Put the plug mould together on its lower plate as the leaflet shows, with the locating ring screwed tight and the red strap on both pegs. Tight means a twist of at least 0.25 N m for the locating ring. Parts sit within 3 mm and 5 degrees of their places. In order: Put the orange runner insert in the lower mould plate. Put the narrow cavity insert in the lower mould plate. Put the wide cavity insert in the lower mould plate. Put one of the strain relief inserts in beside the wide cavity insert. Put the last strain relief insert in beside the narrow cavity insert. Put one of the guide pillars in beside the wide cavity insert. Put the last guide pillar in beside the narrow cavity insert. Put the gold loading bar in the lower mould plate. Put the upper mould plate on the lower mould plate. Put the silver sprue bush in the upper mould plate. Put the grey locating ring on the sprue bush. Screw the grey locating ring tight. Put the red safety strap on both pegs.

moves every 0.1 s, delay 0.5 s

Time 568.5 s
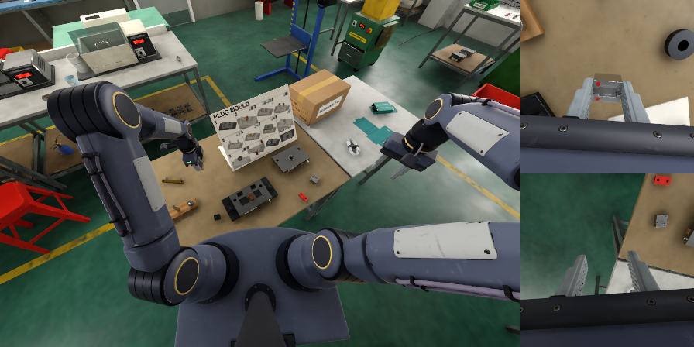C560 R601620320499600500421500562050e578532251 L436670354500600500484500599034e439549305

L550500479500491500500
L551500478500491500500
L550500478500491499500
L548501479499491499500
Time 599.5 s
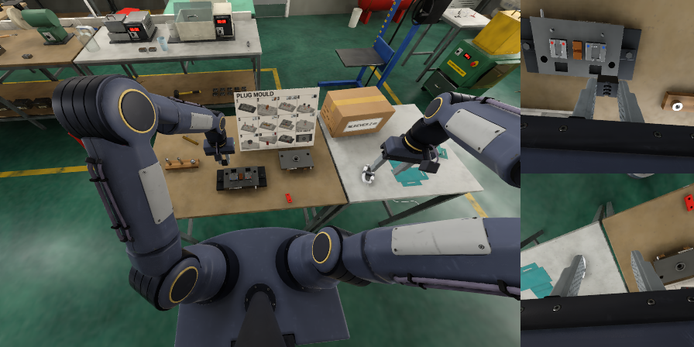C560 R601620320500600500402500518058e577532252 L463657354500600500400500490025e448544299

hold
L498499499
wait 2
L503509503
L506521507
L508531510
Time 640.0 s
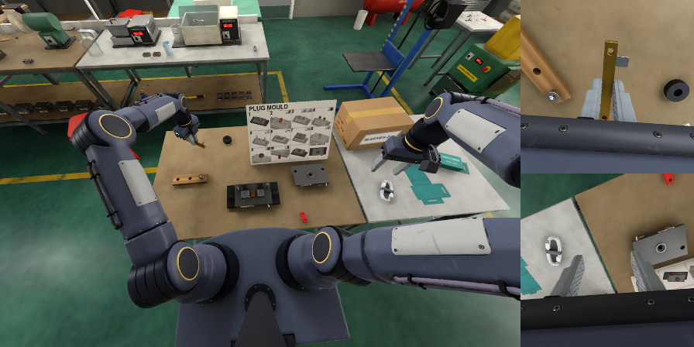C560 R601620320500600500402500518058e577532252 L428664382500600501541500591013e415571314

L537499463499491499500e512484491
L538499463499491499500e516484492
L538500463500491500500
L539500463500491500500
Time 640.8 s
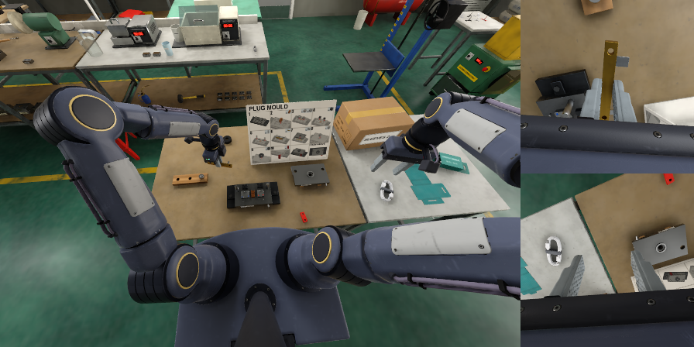C560 R601620321500600500402500518058e577532252 L460664351500600500516500599013e427552304

L536502463499491499500
L532511469499492500500
L526521476500494500500
L514529486
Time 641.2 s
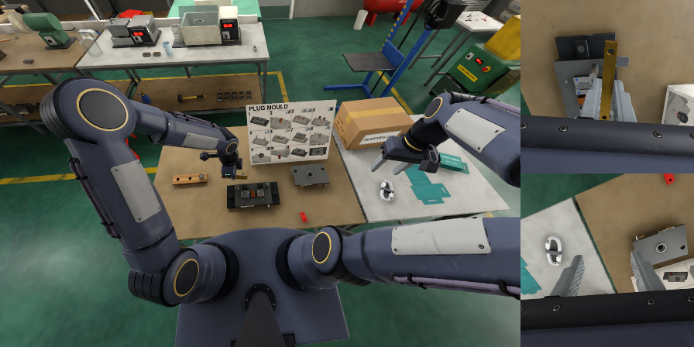C560 R601620321500600500402500518058e577532252 L480664333499600501502499600013e438547301

L505533493
L500528497
L499519499
L499509500
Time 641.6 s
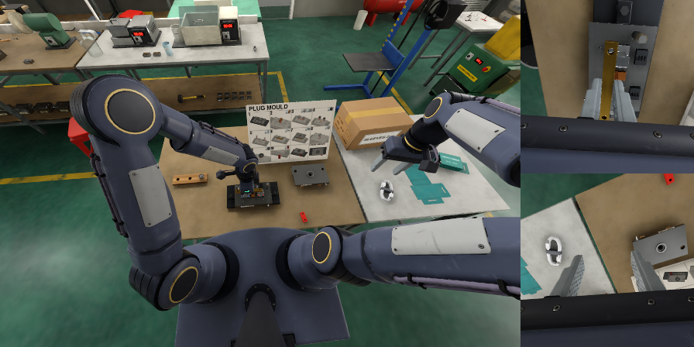C560 R601620321500600500402500518058e577532252 L493671321499600500491500600013e452546302

hold
L499499499
hold
hold
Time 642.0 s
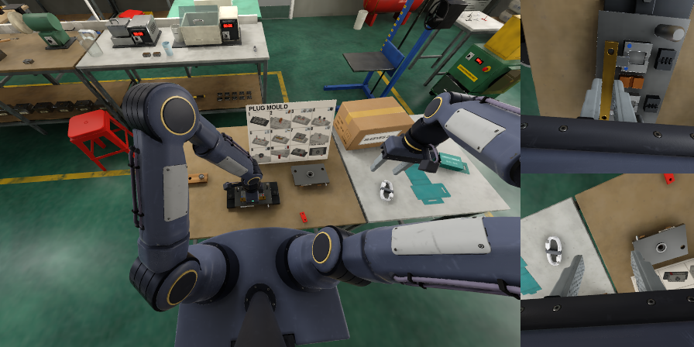C560 R601620321500600500402500518058e577532252 L493682320499600500491500600013e461552308

hold
L498499499
L498500499
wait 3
L500500500500499499500
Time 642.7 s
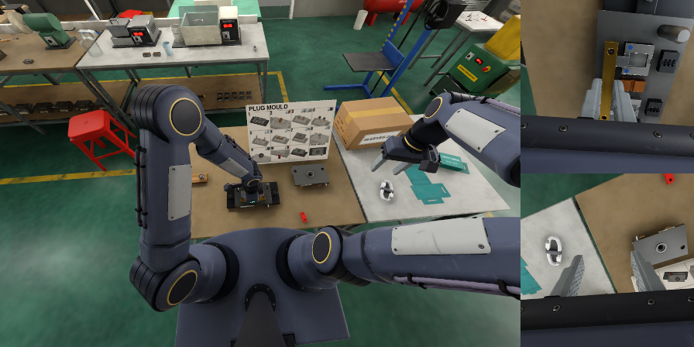C560 R601620321500600500402500518058e577532252 L493682320500600500491500600013e462553308

L501501501
L501502500
L500502499
L499502499
L499502500
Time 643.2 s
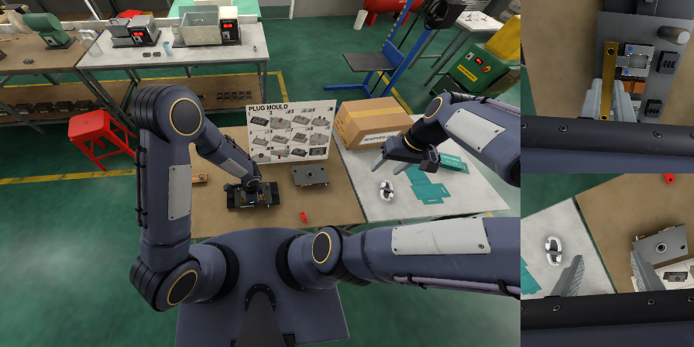C560 R601620321500600500402500518058e577532252 L493683320500600500491500600013e462553308

L500501500
hold
hold
L499499499500500500540
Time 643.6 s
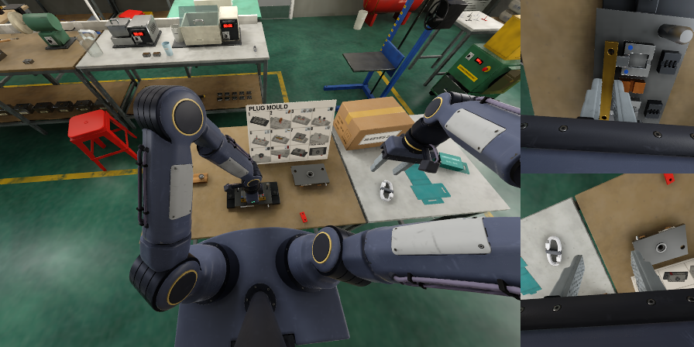C560 R601620321500600500402500518058e577532252 L493684321500600500490500600013e463554309

L499499499500500500540
L499499499500500500540
L499500499500500500536
hold
hold
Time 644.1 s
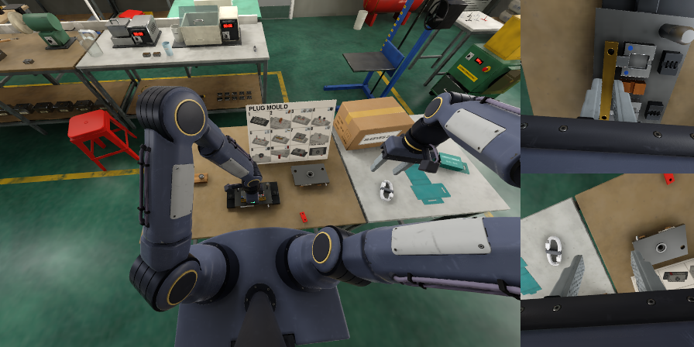C560 R601620321500600500402500518058e577532252 L493685321500600500491500600014e463555310

hold
L500499499
R499501500500501500500 L500497499
R497512506498508500500 L499485499
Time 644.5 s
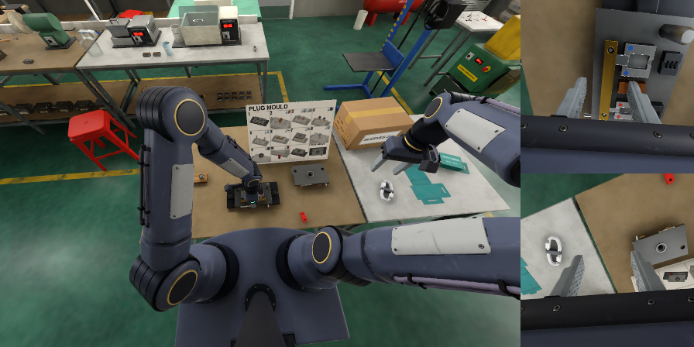C560 R601620321500600500402500518058e577532252 L493685321500600499491501600053e463555310

R495524514495516501500 L499472500500498500500
R492535521494523503500 L503465504500489501500
R491541524493527503500 L508465507499479502500
R492544526493529504500 L514475509499471503500
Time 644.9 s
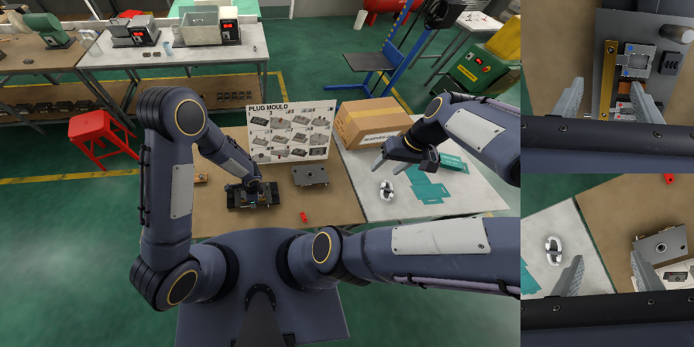C560 R601621321500600500402500518058e577532253 L494684321500600500491501600057e463554310

R491545527494529505500 L516487510498466504500
R491544527494528506500 L516496511497464504500
R489544528495529506500 L516498511497464504500
R488545529496529507500 L515499511497464504500
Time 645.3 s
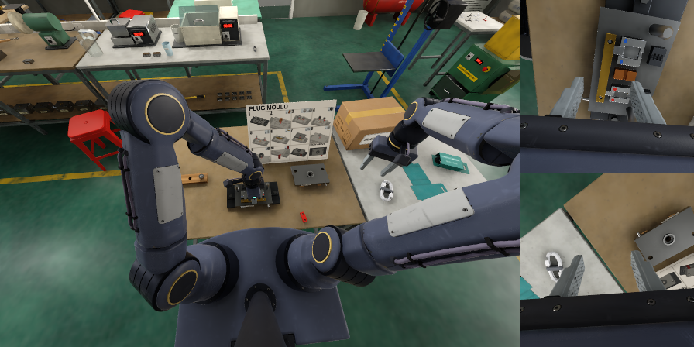C560 R598638331494599490415500553058e581534272 L496669323498600499469501595057e457547303

R487545529497529507500 L516499511497463503500
R488543529498528507500 L516500510496464501500
R488542528499527507500 L516500511496464501500
R492536520500519506500 L517499511496464501500
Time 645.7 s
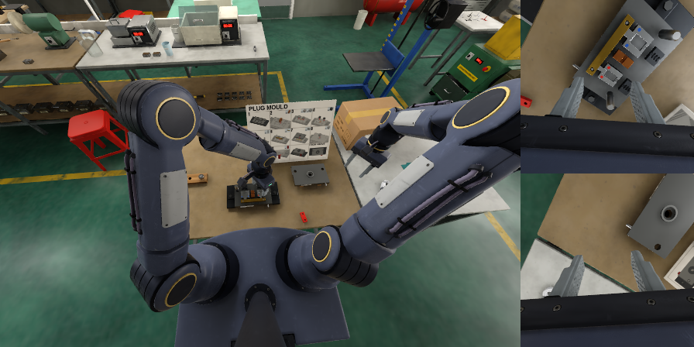C560 R593658344479597486447500585058e585545296 L504667328494600492423500564057e465548302

R497527510501510503500 L518498510496464500500
R499514504 L518499511496464499500
R499503501501501500500 L518500512496464499500
L517499512496463498500
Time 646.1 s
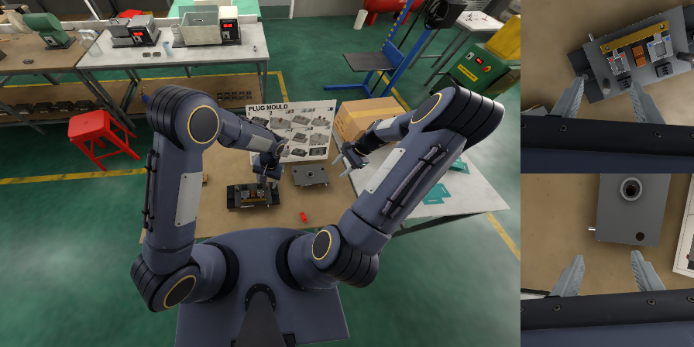C560 R588678356465593493485501599058e589561312 L511667334498599484401500514057e472553304

L519498512496463497500
L519498513497464497500
L520499513497464497500
L519500514498464496500
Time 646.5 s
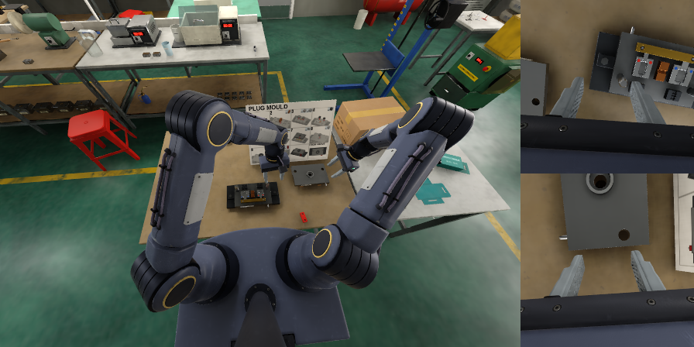C560 R588683358463593496491500600058e592567316 L519667339509597479409500459057e476556306

L519500515498464495500
L518503515499464495500
L517508515500465496500
L514519512500471496500
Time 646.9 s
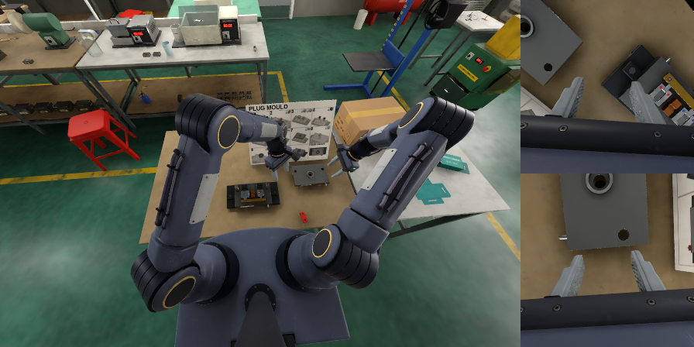C560 R588683358463593497491500600058e592566315 L528667345524596483445499417057e479559307

L509529509500479497500
L504532505500489498500
L501527501501497499500
L499516499
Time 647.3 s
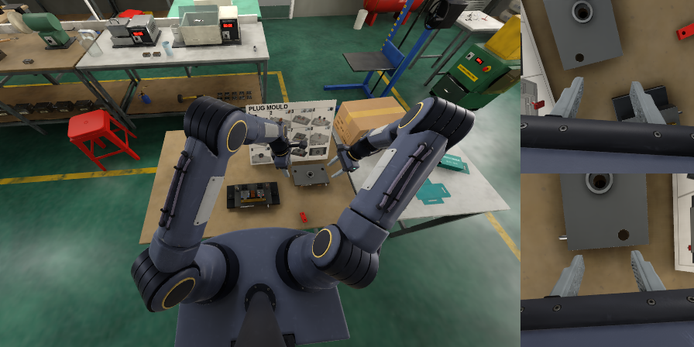C560 R588683358463593497491500600058e592566315 L536669352535594496490500401057e483560306

hold
hold
hold
hold
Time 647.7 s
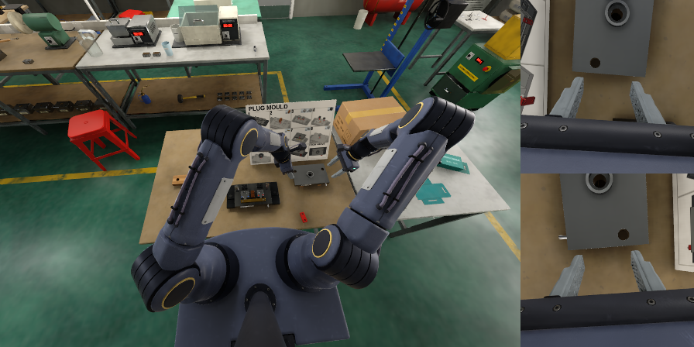C560 R588683358463593497490500600058e591566315 L538682354538593503510500400057e487568310

hold
R498499499
R497499499
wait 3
R500509499 L499511498
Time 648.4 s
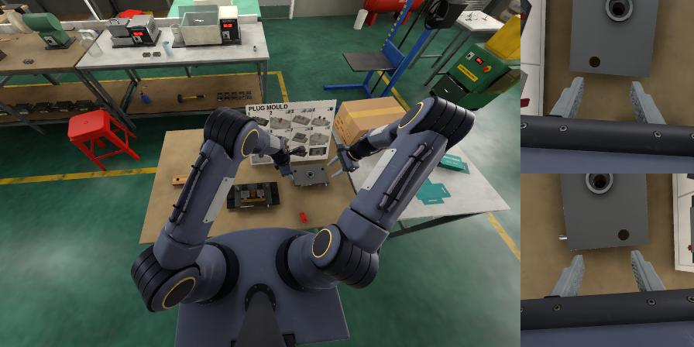C560 R588683358463593496490500600058e591566315 L538683354538593504509500400057e487569311

R501520500 L498521496
R499523501 L500523497
R496519500500501500500 L501518498
R497509499 L500510498
hold
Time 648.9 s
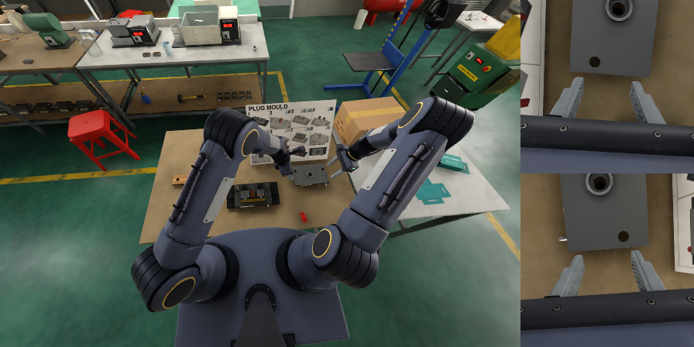C560 R588684358463593497490500600058e592567316 L538683355538593504509500400057e487570312

R499499499
hold
L501499499
R495499499 L506499500
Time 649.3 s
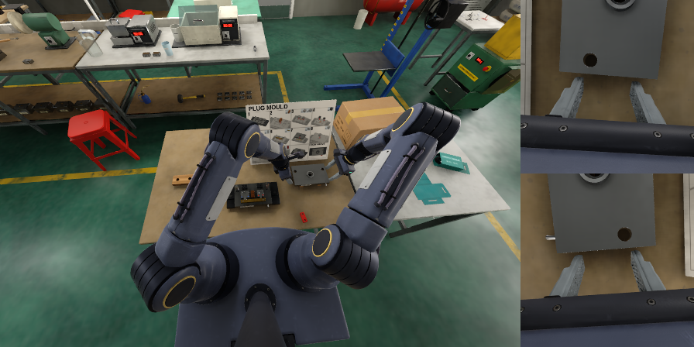C560 R587693358462593496491500600058e593573319 L538693354538593504509500400057e488575314

R490499499 L510499501500500501500
R489499499 L510499501
R488497498 L510497500
R487490498 L511490500
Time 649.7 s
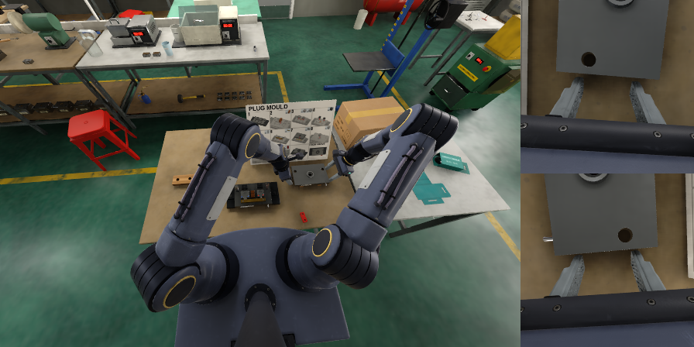C560 R587693358462593497491500600058e593573319 L539693354538593504509500400057e488576314

R486479497 L511480500
R486467497500499503500 L511465500
R485461497 L510456499501499496500
R480460495 L505455498
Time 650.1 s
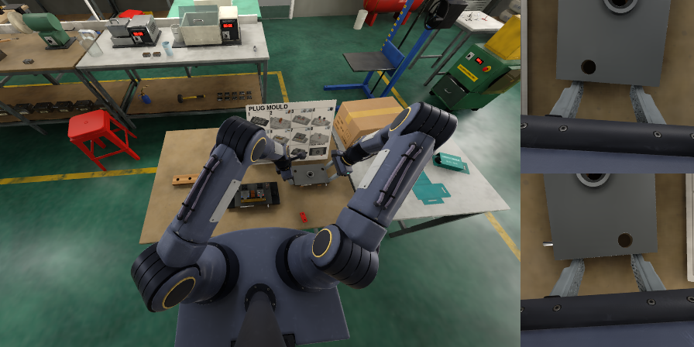C560 R586693358465594497491500600058e592572319 L540693354535594503509500400058e491576313

R472462492 L497459496
R460472489 L487468491
R451483486 L478478487
R447492484 L473486485
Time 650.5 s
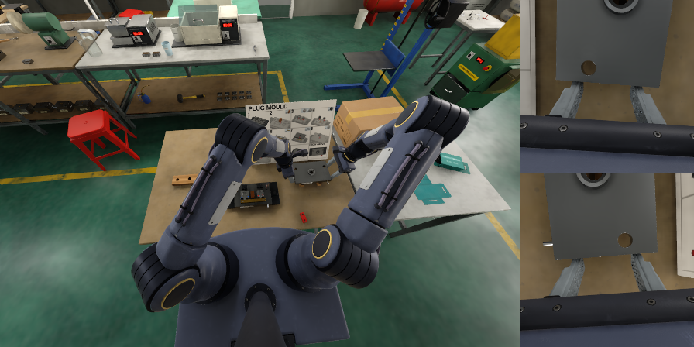C560 R585680357466594497491500600058e589564315 L540682353534594503509500400058e491569308

R447495483 L473491485
R447496482 L473493484
R447496481 L473493484
R446496481 L471493483
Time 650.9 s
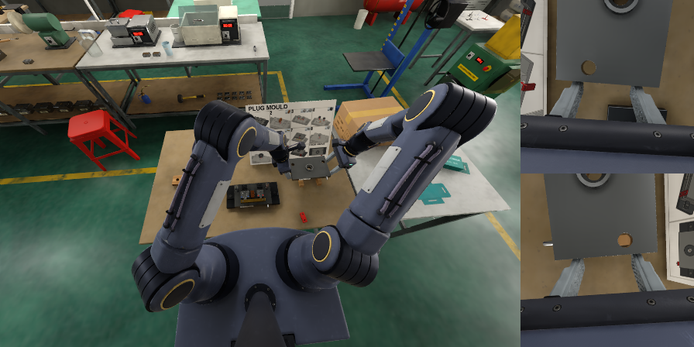C560 R574671353466594497491500600058e583554309 L528672349534594503509500400058e483558304

R446496481 L470492483
R447496482 L471492484
R445495483 L470494484
R445494483 L470495484
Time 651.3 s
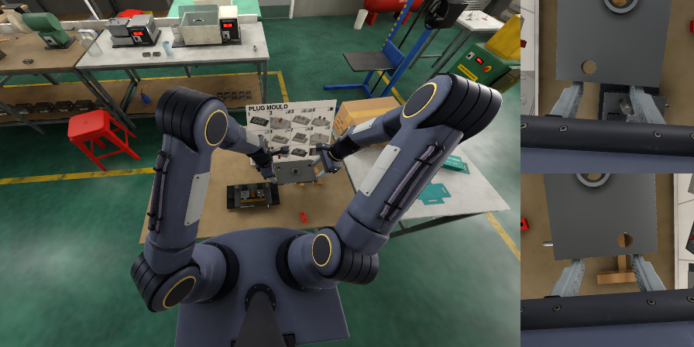C560 R559671348466594497491500600058e578549307 L513672343534594503509500400058e470552304

R446495482 L471496484
R446495481 L471496484
R447496482 L473496485
R451501484 L477500486
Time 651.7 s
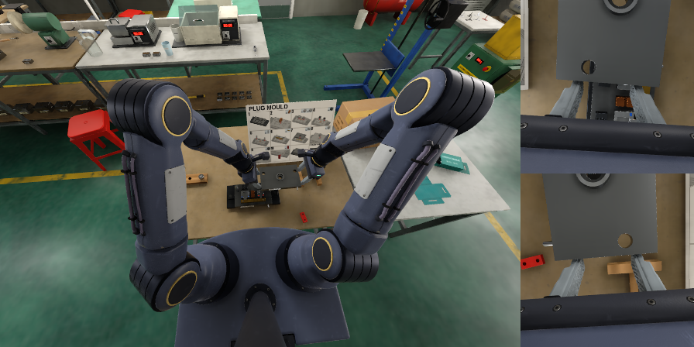C560 R539671340466594497490500600058e571547307 L493671336534594504510500400058e456547302

R458505486 L483504487
R471507491 L497507492
R482506495 L507507497
R488502497 L513502499
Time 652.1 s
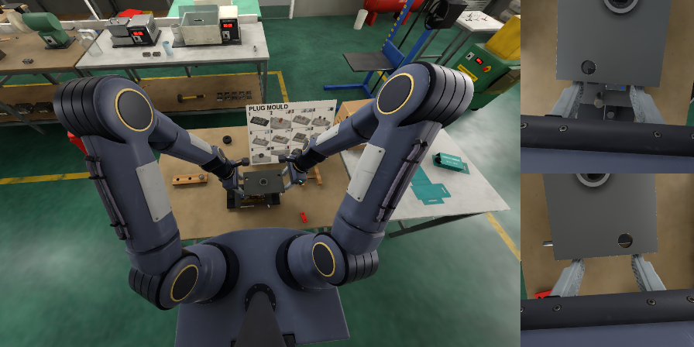C560 R522672334466594497490500600058e562545308 L476672329534594504510500400058e442545300

hold
hold
hold
hold
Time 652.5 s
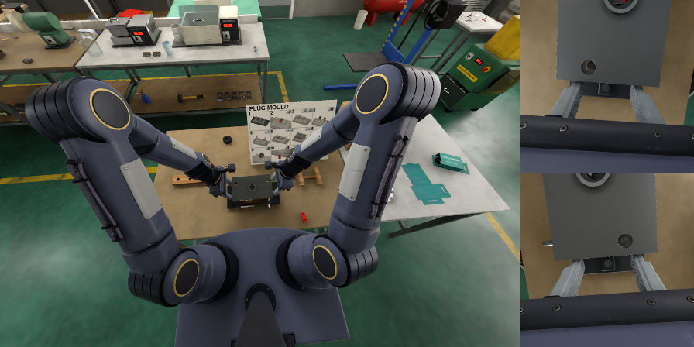C560 R516676332466594497490500600058e557548313 L470677327534594503510500400058e435548301

R488499497 L513499499
R489501497 L514502500
R489502497 L513502500
R488502497 L513500500
R488503496 L512501500
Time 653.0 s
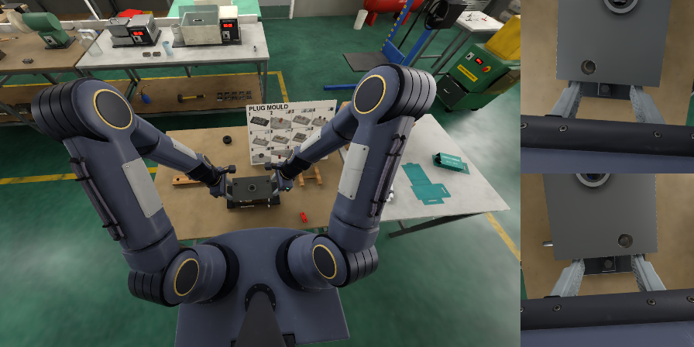C560 R516676332466594497490500600058e558549313 L470677327534594503510500400058e435548302

R488504496 L512503500
R488506497 L512506501
R488507497 L512507501
R488507497 L512508500
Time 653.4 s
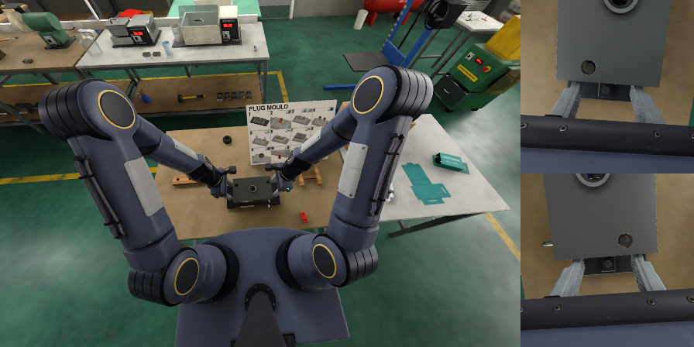C560 R516679331466594497491500600058e558551315 L471679327534594503510500400058e434550304

R488506496 L513507499
R488504496 L513505499
R488502496 L513502499
R488501497 L512500500
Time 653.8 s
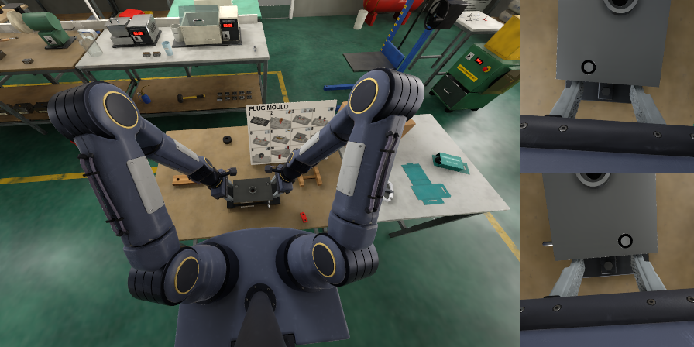C560 R516684332466594497491500600058e559555319 L470683327534594503509500400058e433554307

R488500497 L512499500
hold
hold
R495499497499500503478 L506498499500500497484
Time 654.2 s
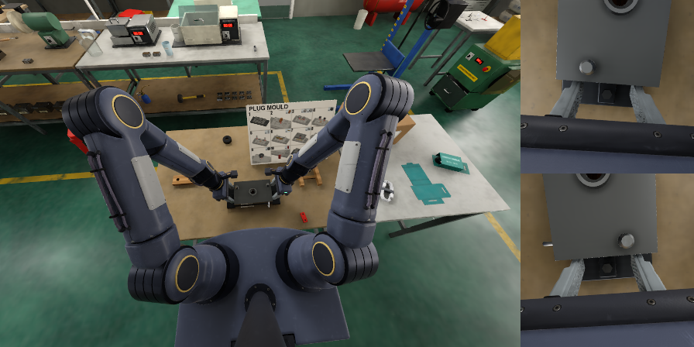C560 R516687331466594497491500600058e560558322 L471687327534594503509500400058e431558310

R501498498 L499497498
R506495498 L494494498
R509489499 L490490498
R506479499 L494482498
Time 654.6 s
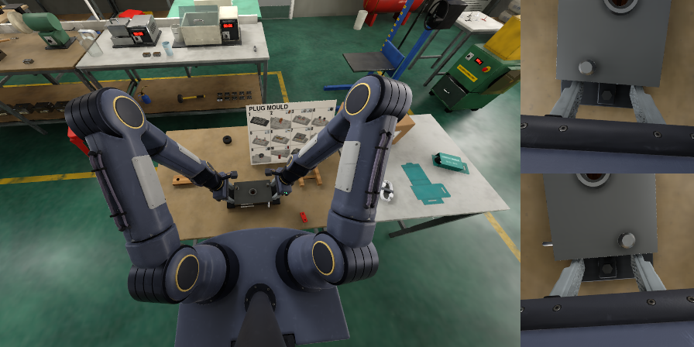C560 R516688332465594497491500600058e560559323 L471688328535594503509500400058e431558311

R503468499501499500500 L497472499500501500500
R511460499501494498500e498468466 L494464503500507502500e514471473
R521457501500488497500 L488461507500515504500
R532460503500481496500 L479471512501524506500
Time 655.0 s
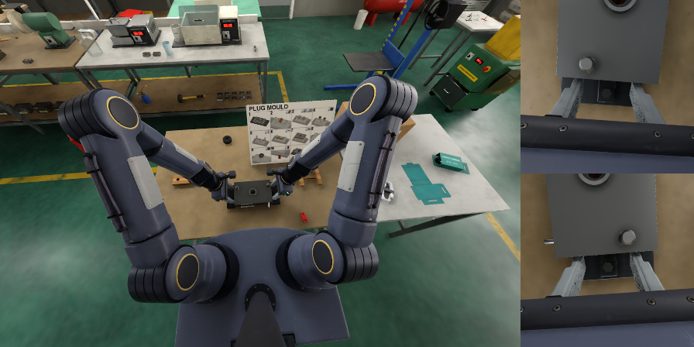C560 R518686331463593496491500600041e564557321 L469686327537593503509500400045e427557308

R540466504501475495500 L473485515501531507500
R545471506502473494500 L470495518502534508500
R548473507503472494500 L470499518503534508500
R550473506504471494500 L469500518504534508500
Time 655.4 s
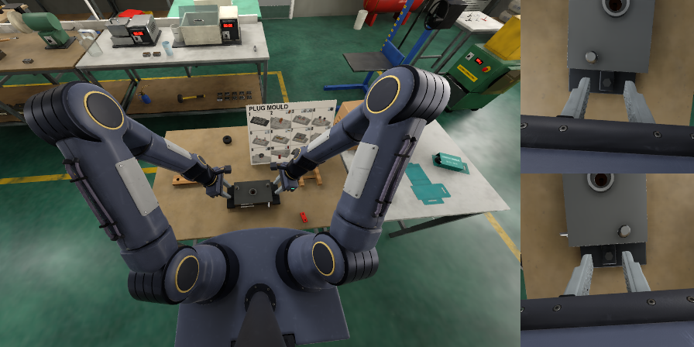C560 R522671332464593495484499599036e565544307 L466673328536593501502500400042e432545298

R550473506504471494500 L470500518505534507500
R549472506504471495500 L471501518506534506500
R550471506504471496500 L470501519507534505500
R549471507505471496500 L471503520508533504500
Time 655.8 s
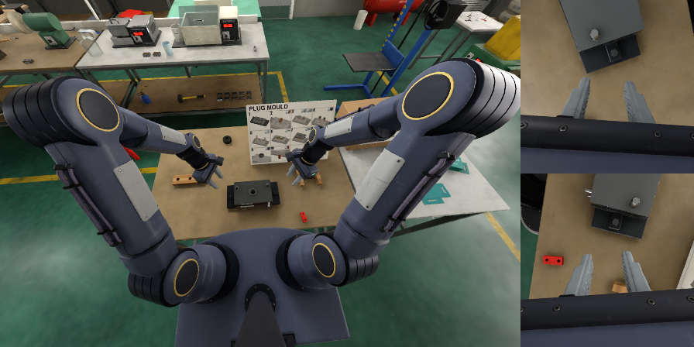C560 R542655335477596486445499584036e570538295 L453667336521597488450500413042e434546299

R548471508506471496500 L473507520508532503500
R548470509506471497500 L477518517507527502500
R545471508506472498500 L484527512505519501500
R546471508506472499500 L491530506503510501500
